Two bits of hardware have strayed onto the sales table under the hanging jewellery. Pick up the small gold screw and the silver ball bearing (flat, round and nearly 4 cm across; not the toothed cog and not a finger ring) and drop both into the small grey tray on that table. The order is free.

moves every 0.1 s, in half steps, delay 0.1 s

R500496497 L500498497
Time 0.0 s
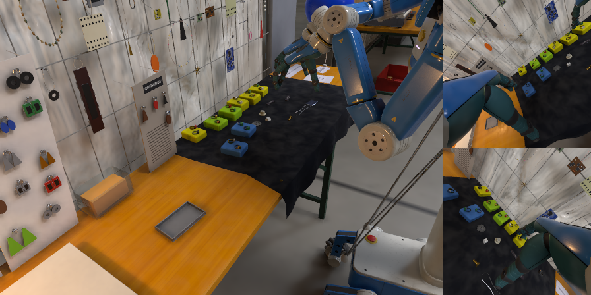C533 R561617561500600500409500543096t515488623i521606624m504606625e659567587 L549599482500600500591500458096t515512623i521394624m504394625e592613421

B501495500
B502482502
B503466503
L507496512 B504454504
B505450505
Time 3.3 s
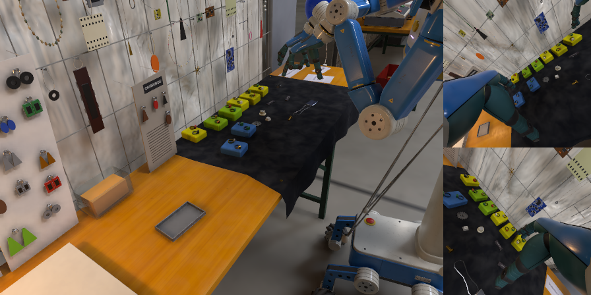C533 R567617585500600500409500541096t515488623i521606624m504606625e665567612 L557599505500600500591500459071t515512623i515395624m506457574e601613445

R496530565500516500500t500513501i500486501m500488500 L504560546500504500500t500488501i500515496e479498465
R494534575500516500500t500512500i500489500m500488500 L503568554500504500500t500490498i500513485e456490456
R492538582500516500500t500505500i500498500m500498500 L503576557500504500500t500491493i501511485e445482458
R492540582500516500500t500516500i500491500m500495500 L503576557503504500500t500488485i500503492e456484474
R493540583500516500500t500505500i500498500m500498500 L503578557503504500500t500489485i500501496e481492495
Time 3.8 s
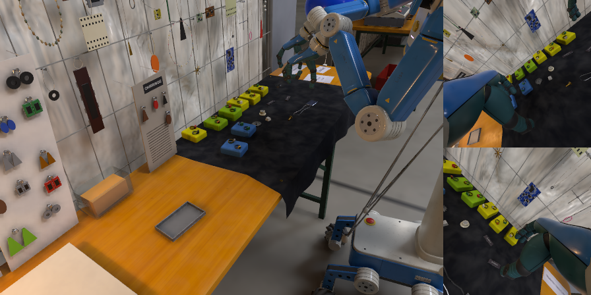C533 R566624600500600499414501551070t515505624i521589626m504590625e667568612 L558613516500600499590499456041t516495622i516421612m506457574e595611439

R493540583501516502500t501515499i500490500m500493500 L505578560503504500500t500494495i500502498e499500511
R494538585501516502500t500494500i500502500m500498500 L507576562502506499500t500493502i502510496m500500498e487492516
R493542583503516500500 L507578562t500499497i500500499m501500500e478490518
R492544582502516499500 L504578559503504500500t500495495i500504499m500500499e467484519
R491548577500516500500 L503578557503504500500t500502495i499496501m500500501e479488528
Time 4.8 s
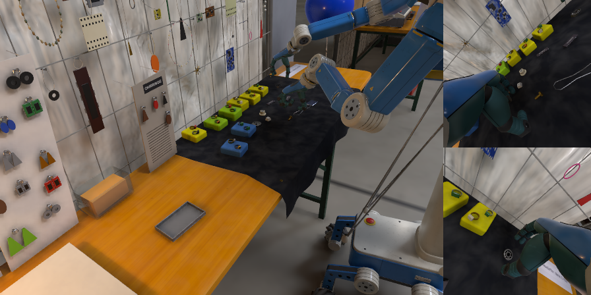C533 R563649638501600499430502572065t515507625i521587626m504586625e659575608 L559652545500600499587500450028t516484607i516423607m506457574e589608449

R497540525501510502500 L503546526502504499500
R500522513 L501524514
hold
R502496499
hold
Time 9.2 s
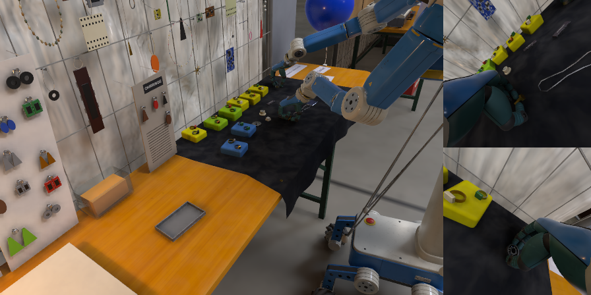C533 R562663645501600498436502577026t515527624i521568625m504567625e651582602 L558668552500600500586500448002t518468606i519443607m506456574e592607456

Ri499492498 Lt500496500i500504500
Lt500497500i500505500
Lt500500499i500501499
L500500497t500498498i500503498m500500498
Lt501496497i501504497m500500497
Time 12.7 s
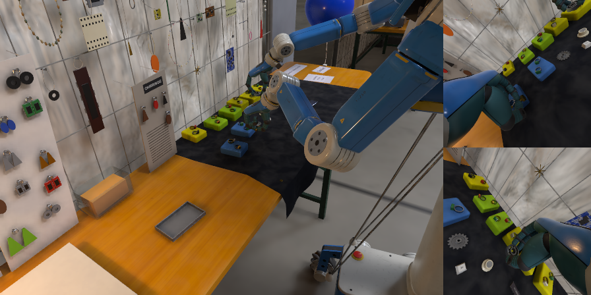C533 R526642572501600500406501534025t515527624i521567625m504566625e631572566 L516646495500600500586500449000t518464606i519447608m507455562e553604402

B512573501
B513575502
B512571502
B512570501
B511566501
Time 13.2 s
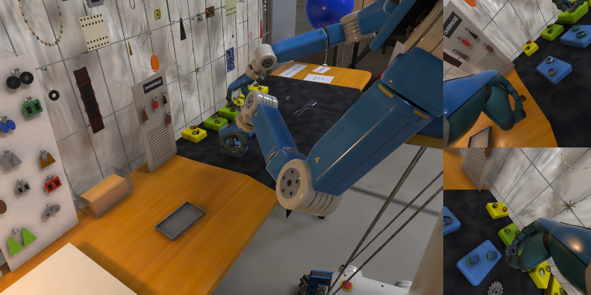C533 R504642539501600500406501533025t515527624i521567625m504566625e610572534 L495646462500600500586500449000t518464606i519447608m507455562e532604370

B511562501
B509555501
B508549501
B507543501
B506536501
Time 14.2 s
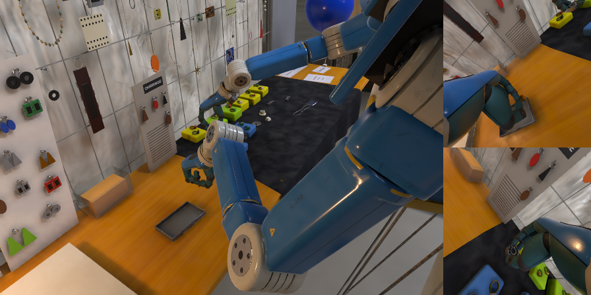C533 R480641504502600500406501533025t515527624i521567625m504566625e585571497 L472646427501600500586500450000t518464606i519447608m507455562e508604332

hold
hold
hold
hold
hold
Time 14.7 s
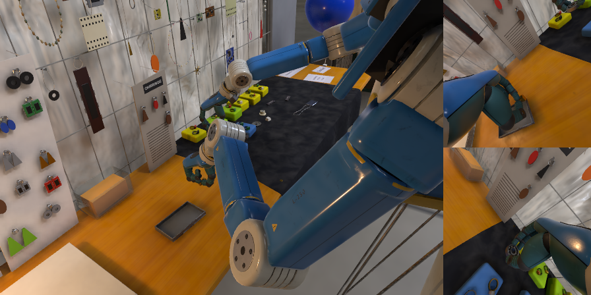C533 R481642505501600500406501533025t515527624i521567625m504566625e585572497 L473646428500600500586500450000t518464606i519447608m507455562e508604332

Lt501495498i501507495
hold
hold
R495496478500488500500 L481498480
R489496458500476500500 L457498460
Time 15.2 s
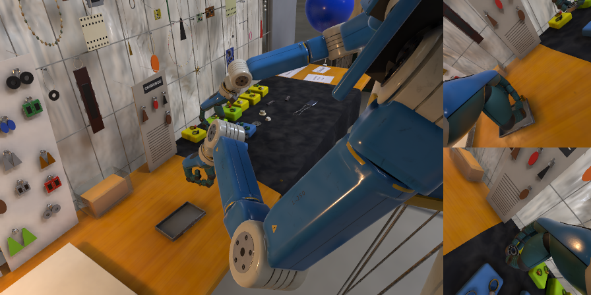C533 R481642504501600500405501533025t515527624i521567625m504566625e585572497 L472646427500600500586500450000t518464606i519448608m507455562e508604332

R482496437500470500500 L435502440
R480496428500470500500 L430510433500502500500
R478496422500470500500 L430530433
R477496421500468500500 L436550441
R479498427500468500500 L452564454501502502500
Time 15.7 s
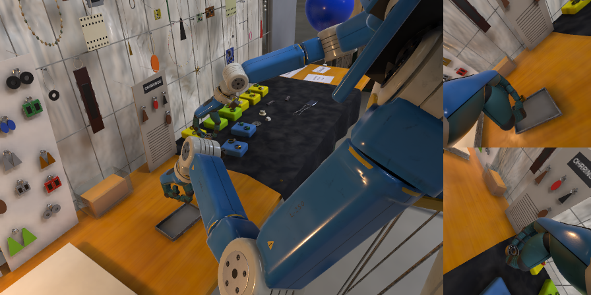C533 R476642489501600500400501508025t515527624i521567625m504566625e581572496 L457650414500600499586499449000t518464606i519448608m507455562e504603322

R482496437498468501500 L466564468
R487496446498468501500 L481558480
R490496459500472500500 L492544491e500500503
R493496472500480500500 L500526497e498498504
L500508497e497498503
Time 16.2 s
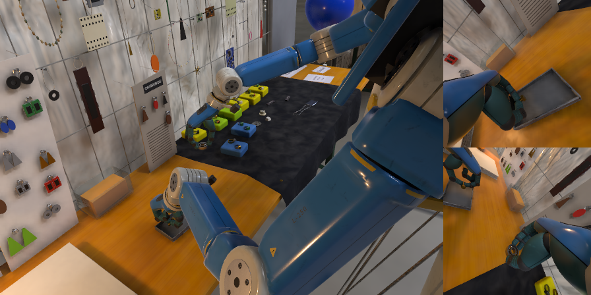C533 R472642476501600501401501483025t515527624i521567625m504566625e575572495 L450665408500600500585500448000t518464606i519448608m507455562e505603319

hold
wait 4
R502498496 L500496497
hold
hold
L503496497
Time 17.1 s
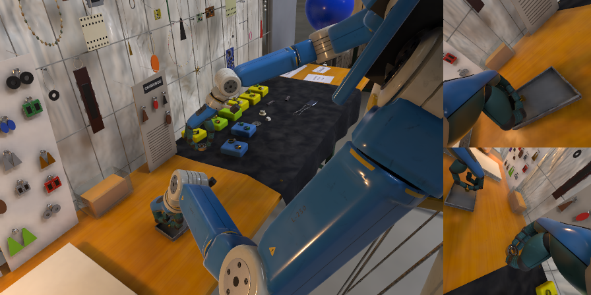C533 R472642475501600500402501481025t515527624i521567625m504566625e574572494 L450665408500600500586500448000t518464606i519448608m507455562e504603319

hold
Lt500497499i501505497
R502496499 Lt500499500i500502499
Lt500501500i500499500
Lt500503500i500497500
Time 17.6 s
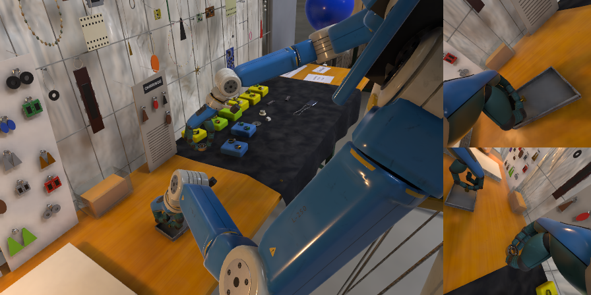C533 R472642475501600500402501481025t515527624i521567625m504566625e574572494 L450665408500600500586500448000t518464607i519447608m507455562e504603319

Lt500505500i499495500
Lt500507501i499491500m500501505
Lt500502500m500501506
Lm500499507
L502494499m500500506
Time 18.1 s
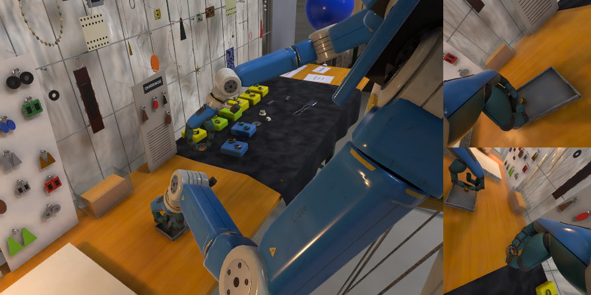C533 R472642475501600500402501481025t515527624i521567625m504566625e574572494 L450665408500600500586500448007t518470607i518438608m507456567e504603319

L502478499m500500505
R501496492 L499458496t499500500m500501504
R495496465 L492436481
R488496432 L485426463
R481496402 L475432438
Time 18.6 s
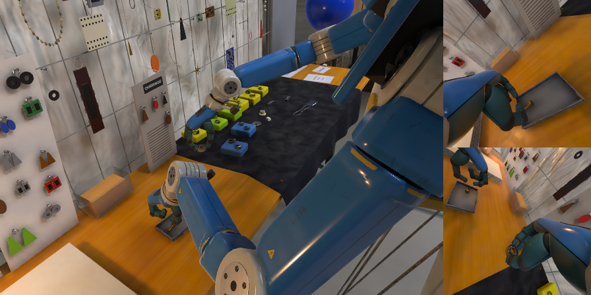C533 R471642472501600500402501481025t515527624i521567625m504566625e574573494 L450657406499600500586500448007t518469606i518437608m507457574e503602317

R479496383 L468444420
R478496376t500509498i500494499m500496498e453530461 L464464405
R478496376 L463478404
R478500378 L461488402
R481510379 L461494405
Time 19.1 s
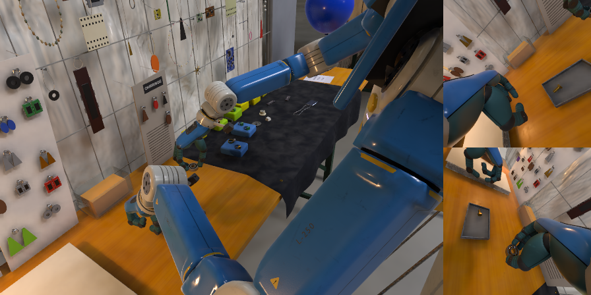C533 R466642445501600500402501481025t515527624i521567625m504565624e565580486 L441647387499600500585500448007t517469606i518437608m507457574e501596301

R480524384500500500500 L462496407e498468437
R482542393 L465498413
R486564416 L472498428
R492576439 L478498445
R497572468 L490498469
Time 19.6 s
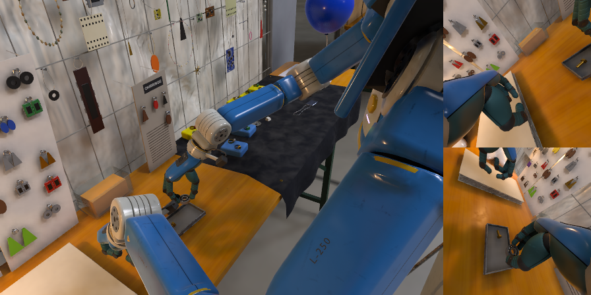C533 R461652420502600500402502481025t515527624i521567625m504565624e554590471 L433647367500600500585500448007t517469606i518437608m507457574e501590286

R501556486 L497496487
R503532497
L503496503
hold
hold
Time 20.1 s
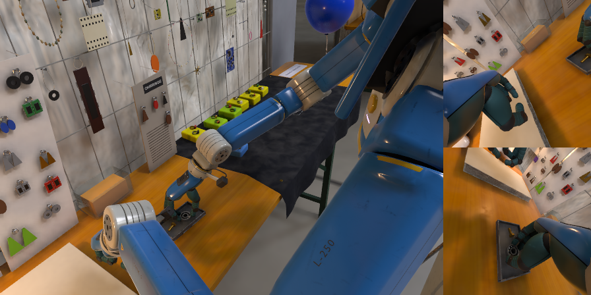C533 R461662417501600500402501481025t515527624i521567625m504565624e554594464 L432647364500600500585500448007t517469606i518437608m507457574e502588284

hold
hold
hold
R503496503 L504496505
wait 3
Rt501507499i499495499m501498500
Rt500502500i500498500m500499500
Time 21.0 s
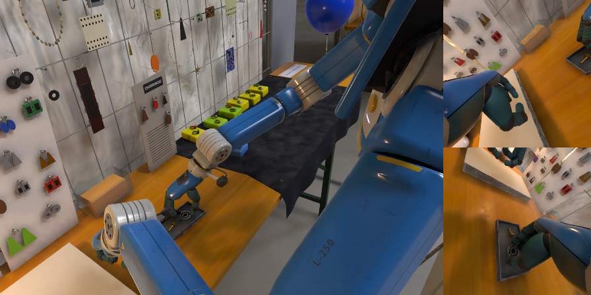C533 R461662417501600500402501481025t515527624i521567625m504565624e554594464 L432647364500600500586500448007t517469606i518437608m507457574e502588284

R501498502t500499500i500501500m500501500
Rt500497500i500503500m500503500
Rt500495500i500505500m500505500
Rt500496500i500505500m500505500
Rm500504500
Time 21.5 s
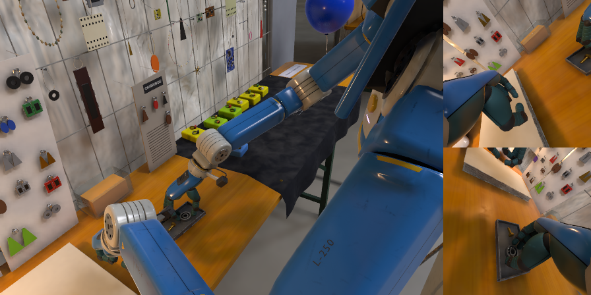C533 R460662417501600500402501481032t515523624i521570626m504569625e554594464 L432647364500600500586500448007t517469606i518437608m507457574e502588284

hold
R503494500
R503478500
R504456502m500501501e494484518
R511426501
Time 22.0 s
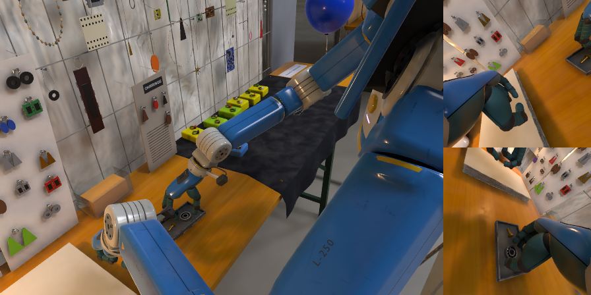C533 R461660417501600500402501481038t515521624i521573626m504572625e554594465 L432647364500600500586500448007t517469606i518437608m507457574e502588284

R524406501
R538402500
R550408501
R555426501
R550448501
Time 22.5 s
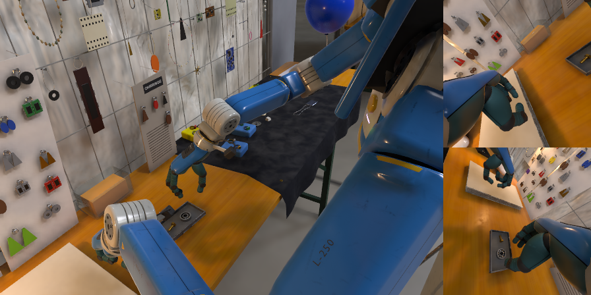C533 R468639417501600500402501481038t515520624i521573626m504573626e556589473 L432647364500600500585500448007t517469606i518437608m507457574e502588284

R533472502
hold
hold
R502498499
hold
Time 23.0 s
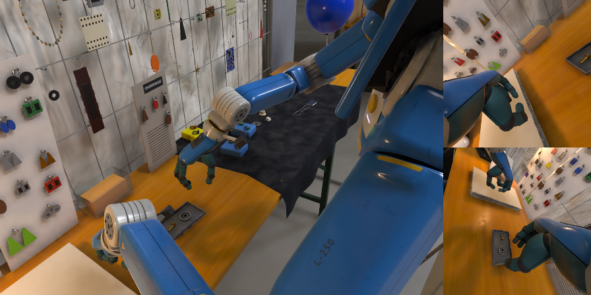C533 R473634417501600500402501481038t515520624i521573626m504573626e560588477 L432647364500600500586500448007t517469606i518437608m507457574e502588284

hold
hold
hold
hold
hold
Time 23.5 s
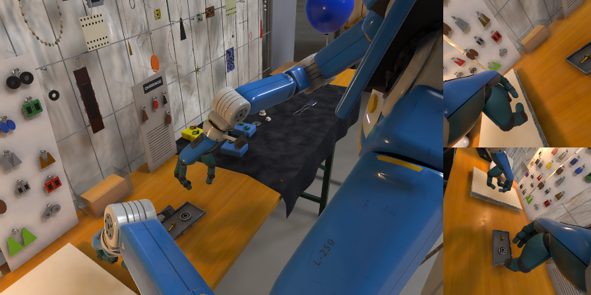C533 R473634417501600500402501481038t515520624i521573626m504573626e560588477 L432647364500600500586500448007t517469606i518437608m507457574e502588284

hold
hold
hold
hold
hold
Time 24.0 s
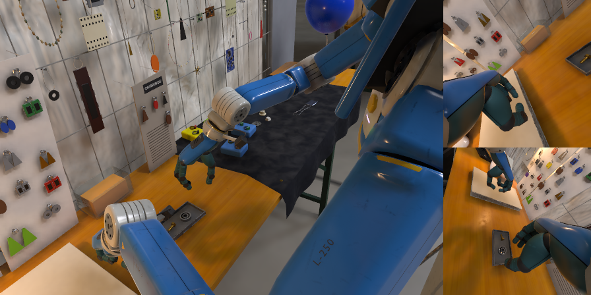C533 R473634417501600500402501481038t515520624i521573626m504573626e560588477 L432647364500600500586500448007t517469606i518437608m507457574e502588284

done
